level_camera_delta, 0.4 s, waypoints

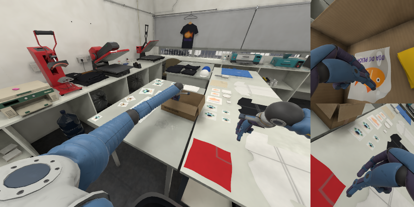R 441 446 370, -12 99 -4, 41 8 91, 17, tips 17 18 144, 15 67 142, 6 33 80, -9 31 70. L 215 593 892, -1 99 -14, -7 -14 -99, 4, tips 16 -26 144, 15 -55 142, 6 -35 80, -9 -32 71. Camera 648, 0 54 84, 100 1 0

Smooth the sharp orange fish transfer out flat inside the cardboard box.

R500500500500500500502t498497499i500500501m500501500r500500500 L495524505496493500496t499496500i500503499m500501499r500500499
